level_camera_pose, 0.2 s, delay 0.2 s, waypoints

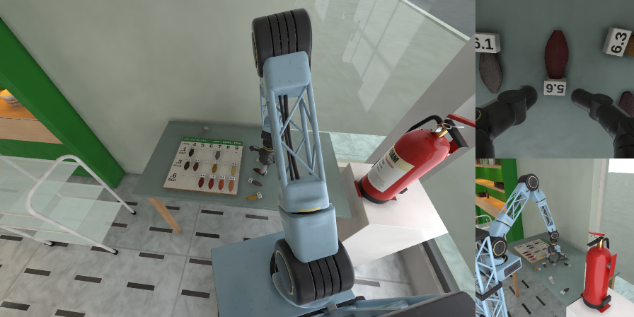R 155 874 622, 0 100 0, 43 0 90, 38, tips 0 -32 175, 30 124 157, 0 29 178, -30 125 157. Camera 916, 0 78 62, 100 0 0
R539718405500600500543500590038t500500500i500500500m500500500r500500500

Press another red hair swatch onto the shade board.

R539723406500600500543500590026t500506500i500499501m500495500
